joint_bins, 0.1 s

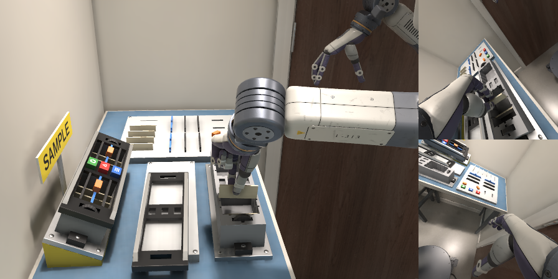R joints 15 12 -49 126 22 -94 21, 332 44 138, -20 2 -98, 71 69 -13, 96, tips 15 -12 123, 21 106 124, 4 106 125, -13 107 122, -28 104 102. L joints -49 17 64 105 88 -78 -85, 137 546 74, 10 9 -99, -87 50 -4, 0, tips 15 -40 124, 23 -53 126, 7 -54 125, -10 -43 56, -22 -42 51. Torso joints 830. Base. Camera -352 943 470, 74 -51 -44, -56 -83 1

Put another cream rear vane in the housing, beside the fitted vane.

128 128 128 128 128 128 128 255 128 128 128 128 128 128 128 128 128 128 128 128 128 128 128 128 127 128 128 128 129 127 0 128 128 128 128 128 128 128 128 128 128 128 128 128 128 128 128 128 128 128
